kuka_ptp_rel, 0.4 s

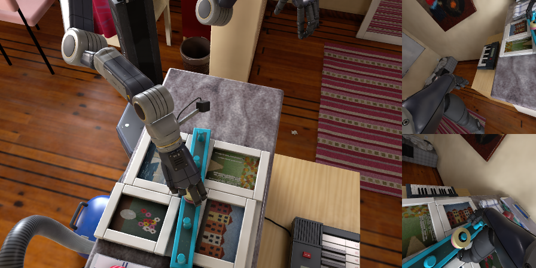R joints 13 71 -43 34 35 -59 18, 764 -204 1089, 3 8 -100, 100 -9 2, 69, tips 14 5 124, 24 88 125, 6 89 125, -10 40 64, -22 40 57. L joints -16 59 35 104 -23 -116 -32, 520 260 1221, 0 0 -100, -100 0 0, 96, tips 15 12 123, 21 -106 124, 4 -106 125, -13 -107 122, -28 -104 102. Torso joints 730. Camera 1050 -352 1831, -46 28 -85, 51 86 1

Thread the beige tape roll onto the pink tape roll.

R: PTP_REL {A1 5.66, A2 0.86, A3 0.74, A4 17.00, A5 -0.24, A6 -14.45, A7 4.14}
R: GRIP(69.8)
R: SET_thumb({thumb_x 0.9, thumb_y 0.5, thumb_z 0.1})
R: SET_index({index_x -1.0, index_y 0.4, index_z 0.0})
R: SET_ring({ring_x 0.0, ring_y 0.3, ring_z 2.2})
R: SET_little({little_x -0.1, little_y -0.3, little_z 1.4})
L: PTP_REL {A1 -0.04, A2 0.00, A3 -0.03, A4 0.06, A5 -0.03, A6 -0.04, A7 0.02}
